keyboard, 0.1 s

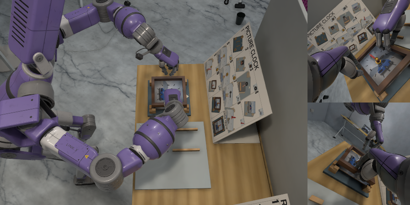R 31 976 557, 1 98 22, -2 -21 98, 9, tips 16 35 124, 24 59 125, 7 59 125, -10 43 56. L 32 946 698, 0 100 0, -97 0 26, 0, tips 15 -36 124, 16 -57 126, 6 -44 74, -10 -40 66. Base. Camera 1043, -3 86 50, 100 4 0

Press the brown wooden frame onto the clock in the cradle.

R> f2 x9
